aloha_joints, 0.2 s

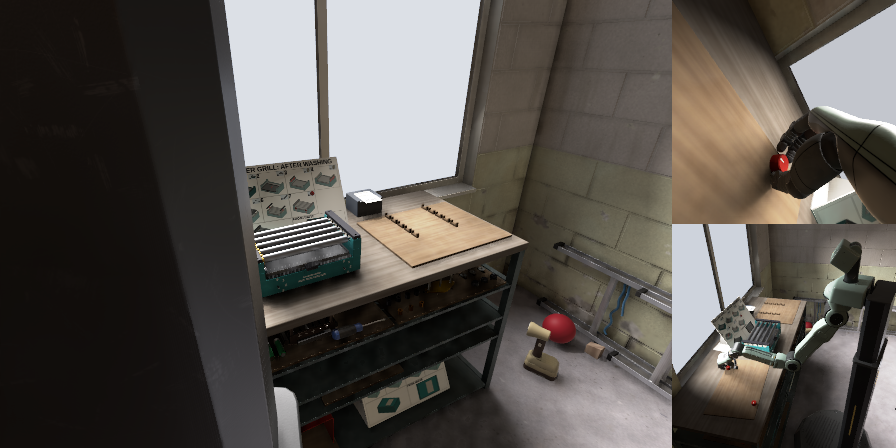R joints -20 27 80 -17 -67 -12, 743 176 28, 17 -37 -92, 91 42 0, 28, tips 19 33 149, 30 85 150, 8 76 150, -14 49 79. Torso joints 576. Base. Camera -275 -129 633, 88 -16 -44, -18 -98 -1
[-0.354, 0.470, 1.389, -0.302, -1.172, -0.202, 0.24, 0.019, 0.033, 0.149, 0.030, 0.085, 0.150, 0.008, 0.076, 0.150, -0.014, 0.049, 0.079, 0.576, 0.000, 0.000, 0.000]

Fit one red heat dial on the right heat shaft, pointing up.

[-0.354, 0.470, 1.388, -0.302, -1.171, -0.202, 0.20, 0.019, 0.036, 0.149, 0.030, 0.083, 0.150, 0.008, 0.074, 0.149, -0.014, 0.048, 0.079, 0.576, 0.000, 0.000, 0.000]
